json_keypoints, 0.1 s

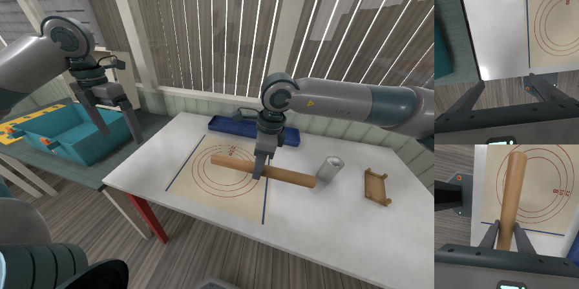R 479 0 969, 0 0 -100, 100 0 0, 41. L 406 447 1061, 0 0 -100, 0 -100 0, 128. Base. Head 18 39. Camera 136 30 1342, 73 24 -64, 31 -95 0
{"right": {"points": [479.0, 0.1, 1089.1, 448.3, -0.1, 969.1, 509.6, -0.2, 969.1]}, "left": {"points": [406.3, 447.0, 1180.6, 406.0, 372.7, 1060.8, 406.0, 520.7, 1060.4]}, "base": [0.0, 0.0, 0.000], "head": [0.313, 0.689]}

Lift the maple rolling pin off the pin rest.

{"right": {"points": [478.6, -0.5, 1090.2, 452.8, -0.5, 970.2, 504.3, -0.5, 970.2]}, "left": {"points": [405.7, 446.4, 1181.0, 405.6, 372.3, 1061.0, 405.6, 520.3, 1060.9]}, "base": [3.1, 48.2, -0.012]}
